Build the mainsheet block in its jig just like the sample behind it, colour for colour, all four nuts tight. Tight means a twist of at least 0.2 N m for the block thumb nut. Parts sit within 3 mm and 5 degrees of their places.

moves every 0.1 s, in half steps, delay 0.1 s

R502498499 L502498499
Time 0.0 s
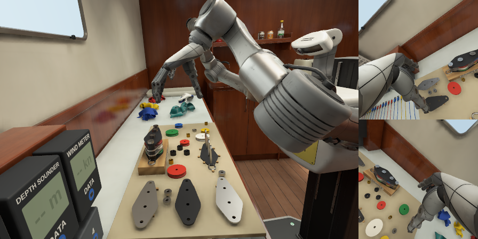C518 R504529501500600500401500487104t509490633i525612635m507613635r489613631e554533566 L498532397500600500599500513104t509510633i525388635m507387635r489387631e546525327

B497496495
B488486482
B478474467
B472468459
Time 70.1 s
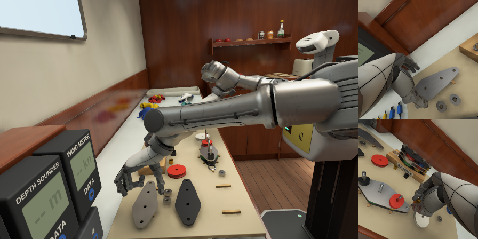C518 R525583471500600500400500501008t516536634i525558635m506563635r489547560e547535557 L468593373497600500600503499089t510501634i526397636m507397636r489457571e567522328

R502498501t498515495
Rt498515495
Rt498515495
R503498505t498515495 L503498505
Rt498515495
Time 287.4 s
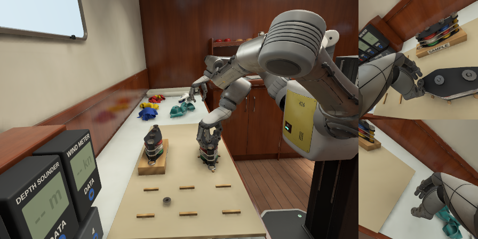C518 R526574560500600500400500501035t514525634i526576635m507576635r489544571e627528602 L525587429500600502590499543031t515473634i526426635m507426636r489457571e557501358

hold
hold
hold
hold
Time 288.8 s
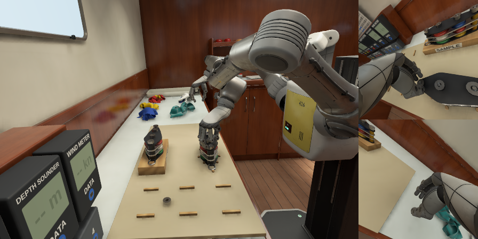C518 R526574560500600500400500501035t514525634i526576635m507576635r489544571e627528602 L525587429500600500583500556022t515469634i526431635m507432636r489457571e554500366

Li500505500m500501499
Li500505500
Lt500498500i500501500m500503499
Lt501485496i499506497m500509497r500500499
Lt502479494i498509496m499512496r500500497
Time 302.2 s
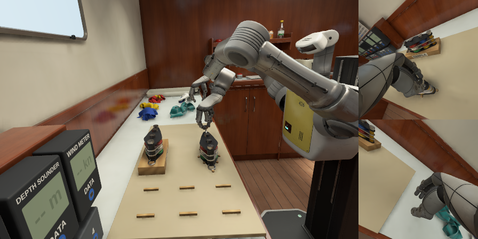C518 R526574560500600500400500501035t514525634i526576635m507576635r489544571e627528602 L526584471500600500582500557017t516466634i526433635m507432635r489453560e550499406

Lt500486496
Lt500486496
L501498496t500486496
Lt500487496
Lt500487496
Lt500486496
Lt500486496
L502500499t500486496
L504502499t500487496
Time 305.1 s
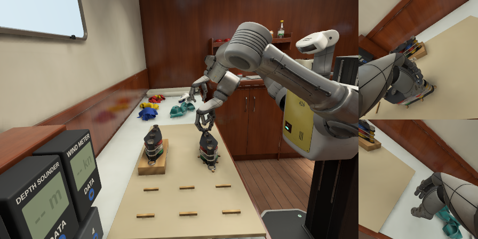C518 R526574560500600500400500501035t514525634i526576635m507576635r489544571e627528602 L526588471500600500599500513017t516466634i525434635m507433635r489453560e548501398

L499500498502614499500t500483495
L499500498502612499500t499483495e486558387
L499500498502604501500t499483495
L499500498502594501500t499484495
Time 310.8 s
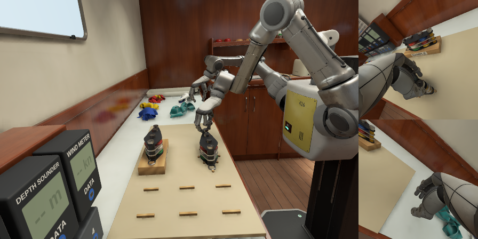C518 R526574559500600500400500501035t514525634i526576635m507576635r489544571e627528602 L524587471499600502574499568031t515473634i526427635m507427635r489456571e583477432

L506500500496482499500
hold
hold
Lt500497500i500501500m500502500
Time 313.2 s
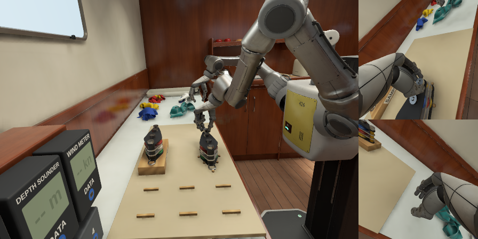C518 R526574559500600500400500501035t514525634i526576635m507576635r489544571e627528602 L525588471500600498570499429017t516467634i525434635m507434635r489454560e565482387

L502498499504614499500t501483495e486510527
L504498501502614499500t501483495e471522541
L504498501501614498500t501483495i499505499e446552528
L504498499501614498500t501482495e426582511
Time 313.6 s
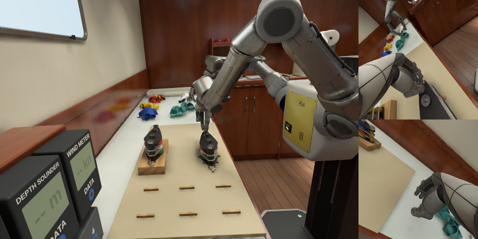C518 R526574560500600500400500501035t514525634i526576635m507576635r489544571e627528602 L525588471499600500494500400017t516468635i525435634m507435635r489454560e562484390

L505498497499612498500t501481495e418600509
L503498497499612498500t501482495e427596535
L503500497498612499500t501482495
L504500499498612499500t501482494
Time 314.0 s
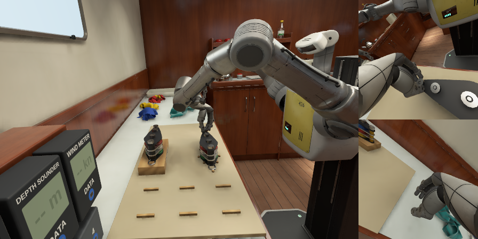C518 R526574560500600500400500501035t514525634i526576635m507576635r489544571e627528602 L525588471499600501422500437017t516467635i525434635m507434635r489454560e547502393

L504498499498614499500t501483495
L505500497498614499500t501483495e496534599
L505500497496614499500t501483495
L505498497496612501500t501483495
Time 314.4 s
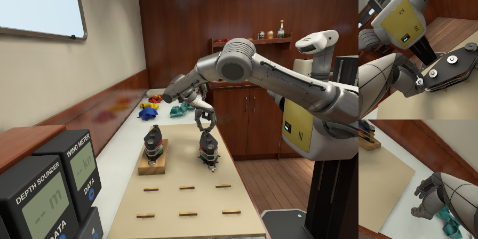C518 R526574560500600500400500501035t514525634i526576635m507576635r489544571e627528602 L525588471500600501401499515017t516467635i525434635m507434635r489454560e544510410

L505500497498612501500t501483495e528486573
L505500497498614501500t500483495
L505498497498614501500t500483495e534468539
L503498497498614501500t500483494
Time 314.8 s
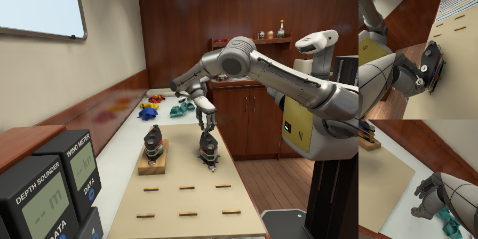C518 R526574560500600500400500501035t514525634i526576635m507576635r489544571e627528602 L525588471500600501445499583017t516467635i525434635m507434635r489454560e549507423

L503498497498614501500t500483495
L503498497498612501500t500483495e527456487
L504500495500614500500t500483495
L503498497500612500500t500483495e506470445
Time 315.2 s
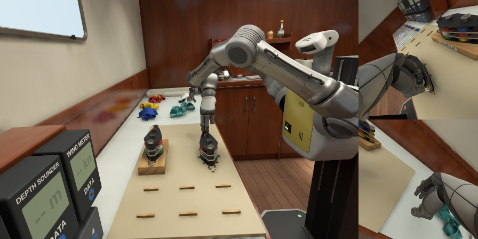C518 R526574560500600500400500501035t514525634i526576635m507576635r489544571e627528602 L525588471500600500525500597017t516467634i525434635m507434635r489454560e555499423

L501498496499612502500t500483495
L501498496499614502500t500483495i499506498
L503498497500614500500t500483495
L503500497500614500500t500483495e487502396
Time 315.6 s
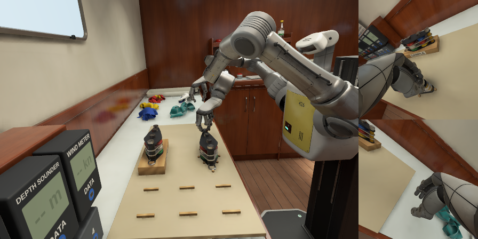C518 R526574560500600500400500501035t514525634i526576635m507576635r489544571e627528602 L525588471500600500588500547017t516467634i525434635m507434635r489454560e556493409

L501500496502612501500t500484495m499506497
L502498499502612501500t500484495
L502498499502606501500t500484495e475550388
L501498498502568501500t500484496
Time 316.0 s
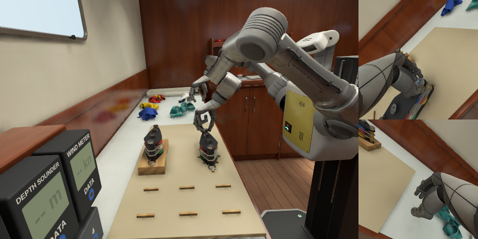C518 R526574560500600500400500501035t514525634i526576635m507576635r489544571e627528602 L525588471500600499594499466017t516466634i526433635m506434635r489454560e552496386

L501498498t499485496i499507498
Lt499484496
Lt499484495
L501498498502506501500t499484495
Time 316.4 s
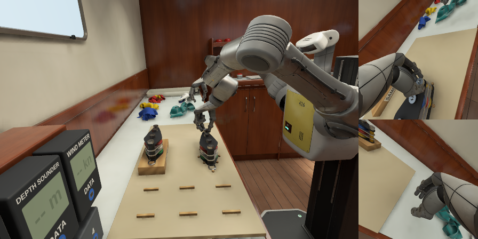C518 R526574560500600500400500501035t514525634i526576635m507576635r489544571e627528602 L525588471500600499580500440017t516466635i526433635m506434635r489454560e550500377

L502500499501538498500t499484495
L502500499501572498500t499484495
L501498498502566501500t499485495
L501498498504534501500t499485495
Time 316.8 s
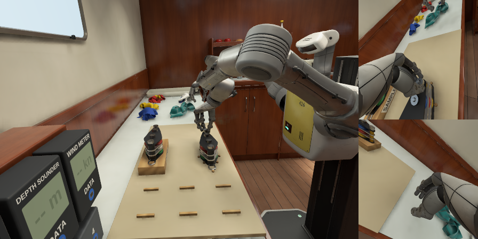C518 R526574560500600500400500501035t514525634i526576635m507576635r489544571e627528602 L525588471500600499561499421017t516466634i526433635m506434635r489454560e548508370

Lt499485495
Lt499485495
Lt499484495
Lt499492498i499503499m500503499
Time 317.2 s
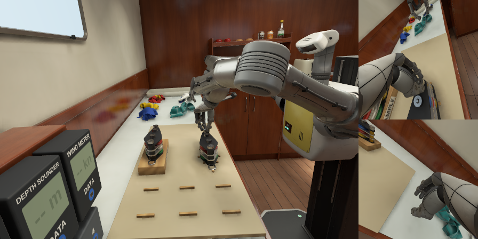C518 R526574560500600500400500501035t514525634i526576635m507576635r489544571e627528602 L525588471500600500549500413017t516467634i526434635m506434634r489454560e546513366

Lt500499500i500499500m500499500
L502496501t500501500
Li500499500m500499500
L502498499498482499500t500500499i500499500m500499500
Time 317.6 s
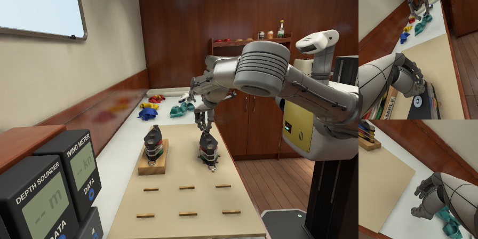C518 R526574560500600500400500501035t514525634i526576635m507576635r489544571e627528602 L525588471500600500549500413020t515469635i526433635m506433635r489454560e546513366

L503500497498446499500t500500499i500498500m500498500e518444545
L502498499500418500500t499504500i500495500m500495500
L502496499499400502500i500495500m500495500r500502505
L501496498499392502500r500501506
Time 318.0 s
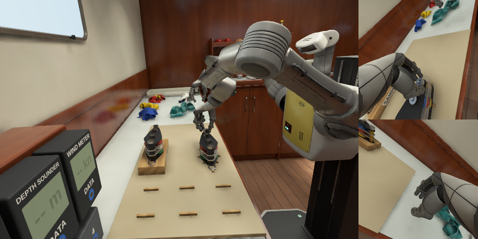C518 R526574560500600500400500501035t514525634i526576635m507576635r489544571e627528602 L525588471501600500581499442026t515471634i526429635m506429635r489454560e549504374

L501496498499388502500t500501500m501498501r500500507e523452626
L501498498498388501500r500501506
L502498499496386501500
L503498497496386501500r500502503e512506614
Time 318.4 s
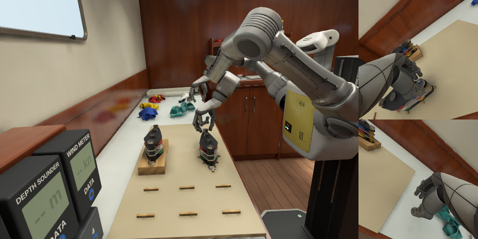C518 R526574560500600500400500501035t514525634i526576635m507576635r489544571e627528602 L525588471501600501598499520030t515472634i526426635m507426636r489456569e554493397

L503498497498386501500
L505498497498388501500r500500501
L505500497498388499500
L502500499498388499500e483546556
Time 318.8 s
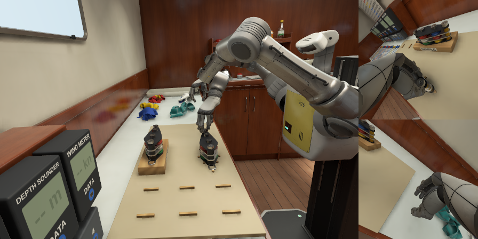C518 R526574560500600500400500501035t514525634i526576635m507576635r489544571e627528602 L525587471500600501551500586030t515472634i526426635m507426636r489457571e555496417

L502500499499388498500
L502500499501388498500
L503500497501388498500e472548504
L503500497501388498500
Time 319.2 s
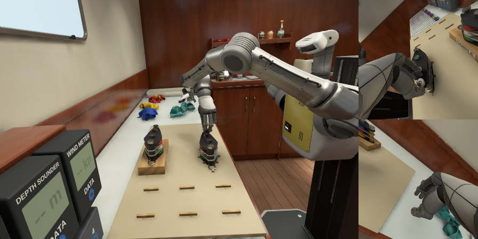C518 R526574560500600500400500501035t514525634i526576635m507576635r489544571e627528602 L525587471499600500471500596030t515472634i526426635m507426636r489457571e550505424

L502500499501386498500
L502500499501388498500
L502500499502388499500e478510441
L501498498502388501500
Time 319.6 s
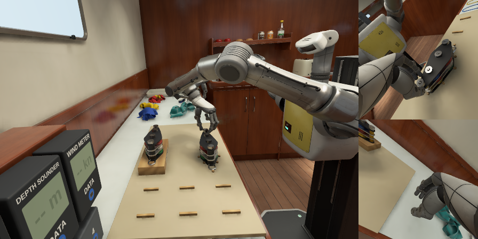C518 R526574560500600500400500501035t514525634i526576635m507576635r489544571e627528602 L526588471500600499409500542030t515472634i526426635m507426636r489457571e544512418

L501496496502386501500
L503498497504386499500e500478408
L502498499504386499500
L501496498504386499500
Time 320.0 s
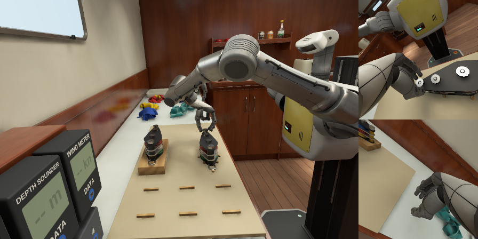C518 R526574560500600500400500501035t514525634i526576635m507576635r489544571e627528602 L526588471499600498408499461030t515472634i526426635m507426636r489457571e544508401

L501496498504388499500e531458417
L501496498504388501500
L502496499504386501500
L503496497504386501500
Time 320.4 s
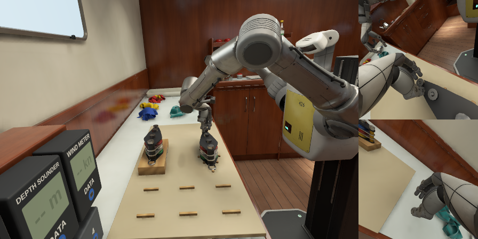C518 R526574560500600500400500501035t514525634i526576635m507576635r489544571e627528602 L525588472500600498467499406030t515472634i526426635m507426636r489457571e551498385

L501496496502388501500
L501496498501388502500
L502498501501388502500
L502498499499386502500
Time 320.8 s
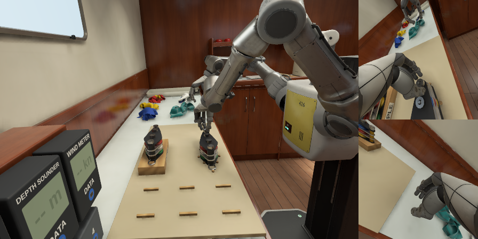C518 R526574560500600500400500501035t514525634i526576635m507576635r489544571e627528602 L525588472502600500547499412030t515472634i526426635m507426636r489457571e563484385

L499498496499386504500e581442626
L499496496498386506500e573464626
L500500494497388503500e552488613
L500502494498386501500e514512588
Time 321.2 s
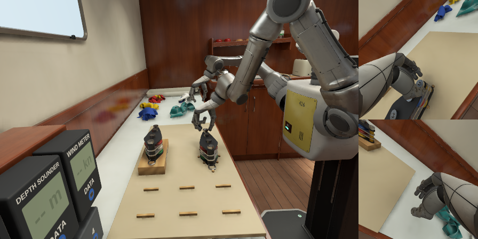C518 R526574560500600500400500501035t514525634i526576635m507576635r489544571e627528602 L525587472501600502597500476030t515472634i526426635m507426636r489457571e578472408

L504502493496386501500e485528571
L506502493496388501500e489534580
L507500496496388499500e496538591
L508500500496394499500
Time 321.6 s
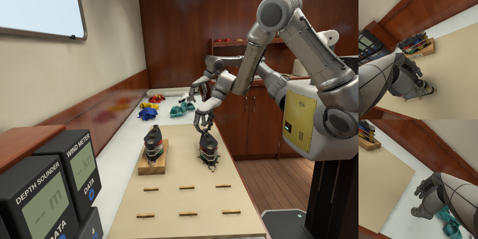C518 R526574559500600500400500501035t514525634i526576635m507576635r489544571e627528602 L524588471499600502583499556031t515473634i526426635m507426636r489457571e579476423

L510500501496434499500
L507502498496476499500
hold
hold
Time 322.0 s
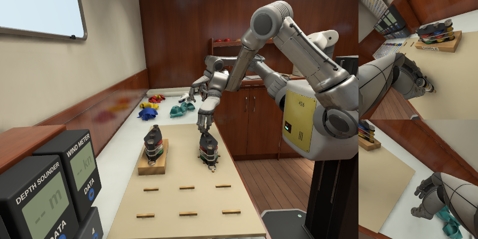C518 R526574560500600500400500501035t514525634i526576635m507576635r489544571e627528602 L525588471500600500554500584030t515473634i526426635m507426636r489457571e578481434

Lt500498500i500502500m500502500
L500500500t501494500i500505500m500506500
Lt501491500i500508500
Lt501495500i500505500m500506500
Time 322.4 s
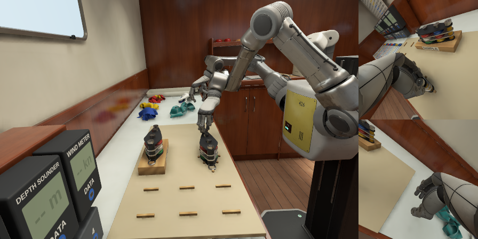C518 R526574560500600500400500501035t514525634i526576635m507576635r489544571e627528602 L525588471500600500554500584024t515469634i526430635m507430636r489457571e578482434

Lt500501500i500505500m500506500
Lt500496499i499501500m500502499
Lt501489497i499504499m500503498r500500498
Lt502485496i499504498m499504497r500500497
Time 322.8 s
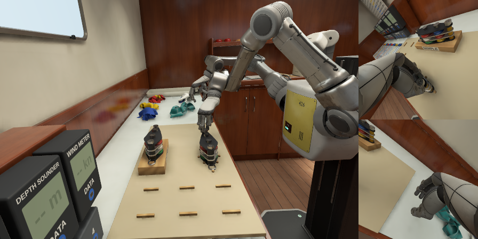C518 R526574560500600500400500501035t514525634i526576635m507576635r489544571e627528602 L525588471500600500554500584020t515469635i526433636m507433636r489456571e578482434

Lt501486496r500500497
L503498497500508500500t501487497i499505498m500505498r500500497
L501498496500546500500t501487497i499506498m500505498r500500497
L499498498502586501500t501487496i499507498m500506498r500500497
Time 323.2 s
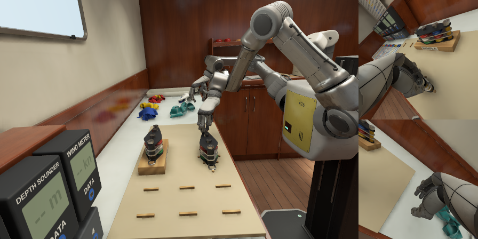C518 R526574560500600500400500501035t514525634i526576635m507576635r489544571e627528602 L525588471500600499560500580018t516467634i526433635m507433635r489456567e578482434

L499496498502608501500t501484496r500499497
L501498496500614500500t501483495m500507498r500499497e465486387
L502498499500614500500t501482495r500499497
L501498498502614499500t501482495i499507498r500499497
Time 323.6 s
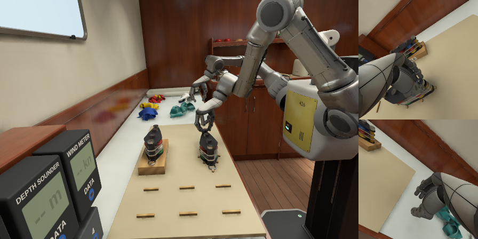C518 R526574560500600500400500501035t514525634i526576635m507576635r489544571e627528602 L525588471500600498599500514017t516467634i526434635m507434635r489455563e576476417

L502498499504612499500t501483495
L502498499504612499500t501483495m500506497r500499498
L502498499502612499500t501482495r500499499e467536409
L502498499502614499500t501482495
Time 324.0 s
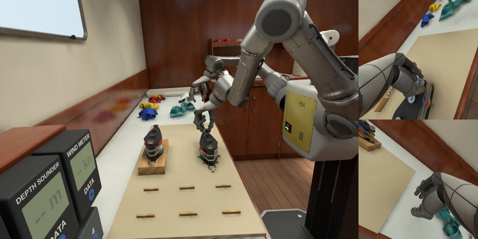C518 R526574559500600500400500501035t514525634i526576635m507576635r489544571e627528602 L525588471500600499577499437017t516467634i526434635m507434635r489454560e565482389

L502498501502612499500t501483495r500499500
L502498501504612499500t501483495e494500542
L502496501502612499500t501483495e474520546
L502498499501614498500t501482494i499505498e447550530
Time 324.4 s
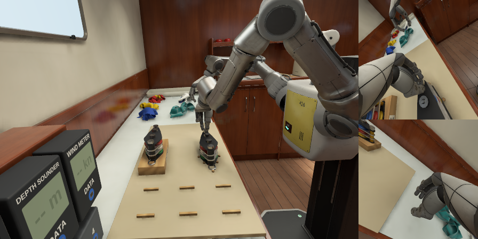C518 R526574560500600500400500501035t514525634i526576635m507576635r489544571e627528602 L525588471499600500505500400017t515468635i526435635m507435635r489453560e564483389

L504498499501614498500t501482494e426580511
L503498497499614498500t501481494m500504498e419598512
L501498496499612498500t501481495i499504499
L502498499499612498500t501482495
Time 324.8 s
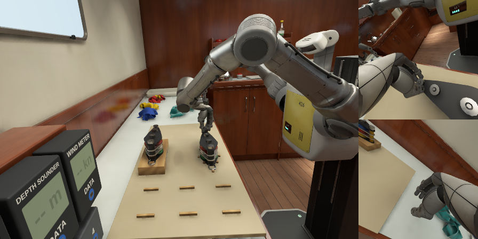C518 R526574560500600500400500501035t514525634i526576635m507576635r489544571e627528602 L525588471499600500429500429017t516467634i526435635m507434635r489453560e551496392

L504498499498614499500t501483495i498507498m499506498
L504500499498614499500t501483495
L504500499498612499500t501483495e497534595
L504498499498612499500t501483495
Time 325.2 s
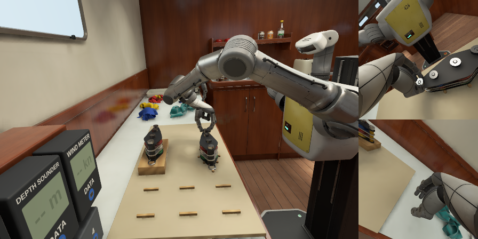C518 R526574560500600500400500501035t514525634i526576635m507576635r489544571e627528602 L525588471500600501400500505017t516467634i526434635m506434635r489453560e545508407

L504498499498614501500t501483495
L504500499498614501500t501483495e524496568
L505498497498612501500t501483495
L505498497498612501500t500483495
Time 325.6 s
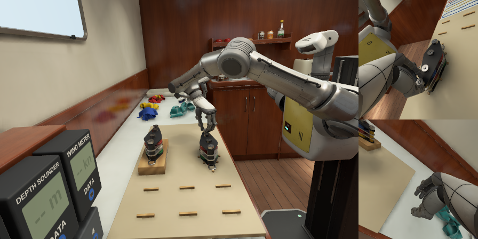C518 R526574560500600500400500501035t514525634i526576635m507576635r489544571e627528602 L525588471500600501437499577017t516467634i525434635m506434635r489453560e548509422

L503500497498612501500t500483495e531464522
L503498497498614501500t500483495
L503498497498614501500t500483495
L503498497500614500500t500483495
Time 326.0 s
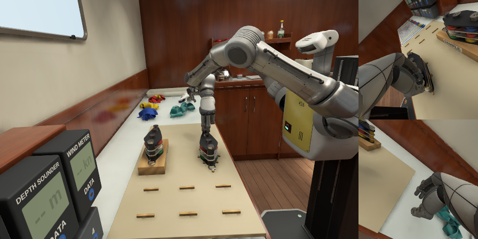C518 R526574560500600500400500501035t514525634i526576635m507576635r489544571e627528602 L525588471500600500514500599017t516467634i525434635m506435635r489453560e554501425

L503498497500612500500t500483495e516460455
L501498496499612502500t500483495
L501498496499612502500t500483495
L501500496500612500500t500483495e494488408
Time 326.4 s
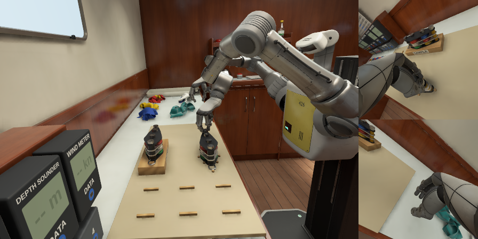C518 R526574560500600500400500501035t514525634i526576635m507576635r489544571e627528602 L525588471500600500583500555017t516467634i526434635m506434635r489453560e557492415

L501500498502612501500t500483495
L502498499502612501500t499483495
L502498499502614499500t499483495e473536379
L501500498502606501500t499483495
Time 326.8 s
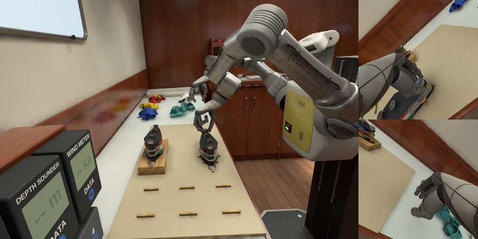C518 R526574559500600500400500501035t514525634i526576635m507576635r489544571e627528602 L525588471500600499597499476017t516467634i526434635m506434635r489453560e555492393

L501498498502568501500t499483495
Lt499483495
L501498498502504501500t499483495
L501498498t499483495
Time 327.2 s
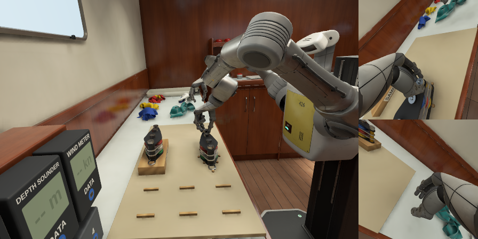C518 R526574560500600500400500501035t514525634i526576635m507576635r489544571e627528602 L525588471500600499580500440017t516467634i526434635m506434635r489453560e551499378

Lt499483495
L501498498502506499500t499483495
L502500499501538498500t498483495m501505498
L502500499500570500500t498483495
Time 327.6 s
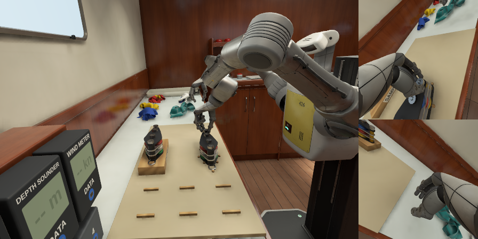C518 R526574560500600500400500501035t514525634i526576635m507576635r489544571e627528602 L525588471500600500577500436017t516467634i526434635m506434635r489453560e551499377

L501498498502566501500t498483495
L501498498502536499500t498483495
Lt498484495
Lt498484495
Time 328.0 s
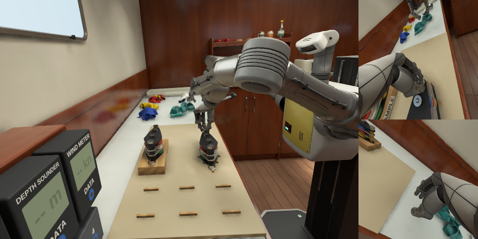C518 R526574559500600500400500501035t514525634i526576635m507576635r489544571e627528602 L525588471500600500549500413017t516466634i526433635m507434635r489453560e546511367

Lt498483495
Lt499492498i499504499m500503499
L502498501t500501500i500499500m500501500
Lm500499500
Li500499500
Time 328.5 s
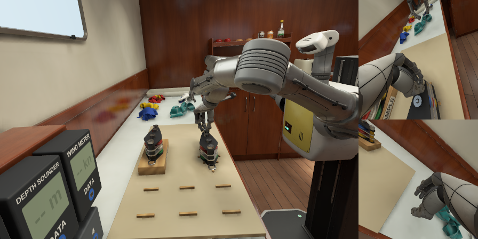C518 R526574560500600500400500501035t514525634i526576635m507576635r489544571e627528602 L525588471500600500549500413018t515468635i526433635m507433635r489453560e546512367

L502498499500480500500t500499500i500499500m500498500
L502498499500446500500t500500499i500498500m500498500e522440546
L504496499499420502500t499504500i500495500m500495500
L502496499499404502500t499505499i500495500m500495500r500502505
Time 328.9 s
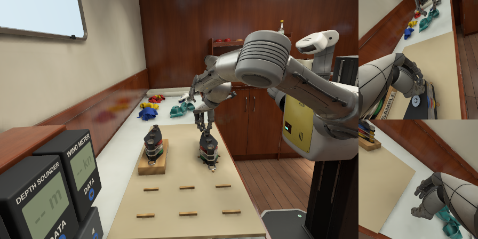C518 R526574559500600500400500501035t514525634i526576635m507576635r489544571e627528602 L525588471501600500564499423022t515469635i526432635m507432635r489453560e548506371

L501496498499394502500t499503500
L499498498498388501500r500501506e523454626
L501498498498388501500t500499500r500501506
L502498499497388503500r500501505
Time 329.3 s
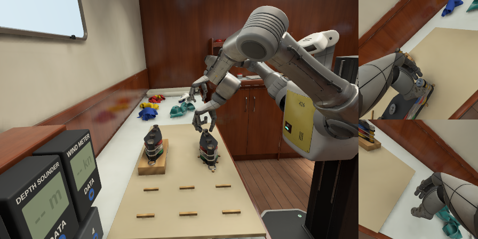C518 R526574560500600500400500501035t514525634i526576635m507576635r489544571e627528602 L525588471501600501599499487031t515473634i526427635m507427635r489455565e554493392

L503498497498388501500r500501504e513506610
L503498497498388501500
L503498497498390499500
L502500499498390499500
